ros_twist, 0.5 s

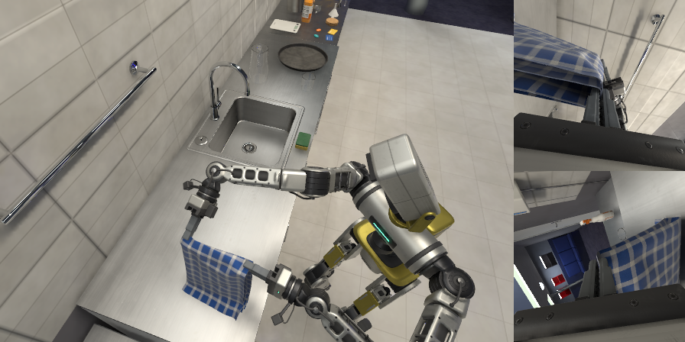R 675 -242 283, 71 49 -51, -43 -29 -86, 4. L 554 -79 281, 57 -82 -1, 1 0 100, 3. Camera 699 195 1096, -31 -54 -78, -89 46 3

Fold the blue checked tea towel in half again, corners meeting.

right_twist: {linear: {x: -0.127, y: -0.088, z: -0.135}, angular: {x: -0.09, y: 0.12, z: 0.01}}
right_gripper: {position: 0.000}
left_twist: {linear: {x: -0.126, y: -0.087, z: -0.136}, angular: {x: 0.18, y: -0.16, z: 0.00}}
left_gripper: {position: 0.006}
